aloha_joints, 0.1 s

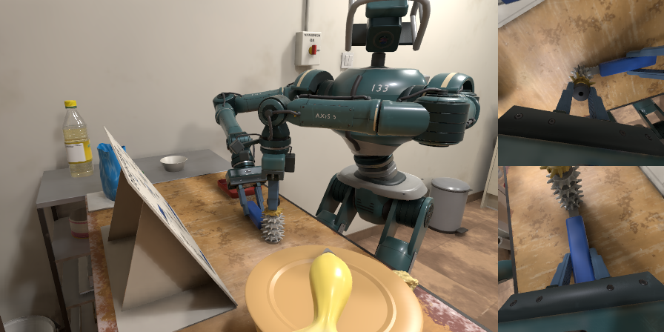R joints 78 56 -97 117 -100 38 -7, 439 -101 17, 25 59 -77, 92 -39 0, 34. L joints 94 15 -92 82 94 -90 -164, 491 21 102, 0 0 -100, -77 -64 0, 27. Torso joints 354. Base. Camera 985 484 414, -64 -70 -32, -74 67 0
[1.639, 0.259, -1.598, 1.425, 1.636, -1.569, -2.859, 0.25, 1.355, 0.976, -1.697, 2.035, -1.743, 0.661, -0.119, 0.31, 0.354, 0.000, 0.000, 0.000]

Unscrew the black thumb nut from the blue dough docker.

[1.638, 0.259, -1.593, 1.425, 1.634, -1.574, -2.655, 0.00, 1.356, 0.977, -1.697, 2.037, -1.744, 0.661, -0.117, 0.00, 0.354, 0.000, 0.000, 0.000]
